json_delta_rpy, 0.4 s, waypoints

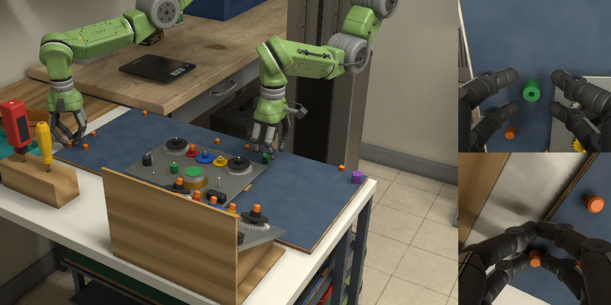R 657 -337 29, 0 0 -100, -67 75 0, 0, tips 18 -3 146, 18 8 147, -18 12 146, -18 -12 146. L 409 157 57, 0 -1 -100, 99 11 0, 30, tips 18 23 146, 18 -23 146, -18 -23 146, -18 23 147. Base. Camera 1470 883 793, -67 -54 -50, -63 78 -1

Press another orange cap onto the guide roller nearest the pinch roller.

{"right": {"position": {"x": 0.1, "y": -0.2, "z": -0.1}, "thumb": {"thumb_x": 0.0, "thumb_y": 9.9, "thumb_z": -5.2}, "index": {"index_x": 0.0, "index_y": -15.5, "index_z": -7.6}, "middle": {"middle_x": 0.0, "middle_y": -14.8, "middle_z": -6.6}, "ring": {"ring_x": 0.0, "ring_y": 14.9, "ring_z": -6.3}}, "left": {"position": {"x": -3.5, "y": 5.0, "z": -4.8}, "rotation": {"roll": 0.3, "pitch": 0.2, "yaw": 0.0}, "thumb": {"thumb_x": 0.0, "thumb_y": 0.1, "thumb_z": 0.0}, "index": {"index_x": 0.0, "index_y": 0.1, "index_z": 0.1}, "middle": {"middle_x": 0.0, "middle_y": 0.1, "middle_z": 0.0}, "ring": {"ring_x": 0.0, "ring_y": -0.8, "ring_z": 0.0}}, "base": {"forward": 0.0, "left": -0.1, "turn_left": 0.0}}
